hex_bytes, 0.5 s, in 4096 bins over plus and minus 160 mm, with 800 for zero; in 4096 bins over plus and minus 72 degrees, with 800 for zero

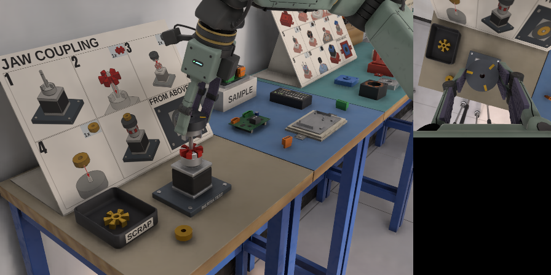R -30 310 699, -27 96 12, 41 0 91, 57. Camera 1322, 0 45 89, 100 1 0

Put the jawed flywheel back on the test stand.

7B27F98EE800800800A0B
